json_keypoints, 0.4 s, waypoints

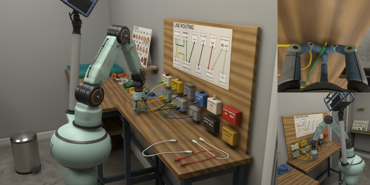R 341 230 5, 0 0 -100, -91 41 0, 11, tips 0 -16 132, 9 7 131, -10 8 131. Base. Camera -290 -1508 714, 33 90 -29, 94 -35 -2
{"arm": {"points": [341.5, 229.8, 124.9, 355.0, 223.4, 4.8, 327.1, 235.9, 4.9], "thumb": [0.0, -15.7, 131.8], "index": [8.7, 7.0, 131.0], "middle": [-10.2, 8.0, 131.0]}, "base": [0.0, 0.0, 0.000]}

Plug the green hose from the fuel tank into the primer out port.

{"arm": {"points": [312.6, 216.7, 137.1, 322.1, 214.2, 17.0, 302.6, 218.9, 17.1], "thumb": [0.0, -9.8, 129.0], "index": [7.2, 2.1, 128.4], "middle": [-8.2, 1.0, 128.0]}}
